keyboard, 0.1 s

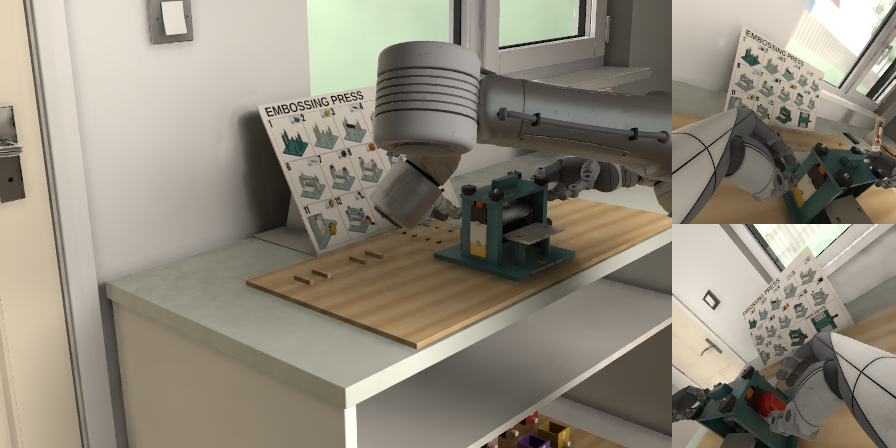R 376 414 1540, -71 24 -66, -68 0 73, 42, tips 14 22 134, 26 80 136, 7 80 135, -11 43 71. L 167 393 1351, 70 47 54, 60 0 -80, 8, tips 17 -38 134, 26 -63 136, 7 -63 135, -11 -43 71. Base. Camera 1281, -1 29 96, 100 3 0

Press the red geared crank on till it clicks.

R> d8 r12 w7 i1 q1 l1 x1 L> a5 r3 s4 k2 e2 j3 z17 thumb -1 3 0 index 0 -3 1 middle 0 -4 0 B 0 0 0.1
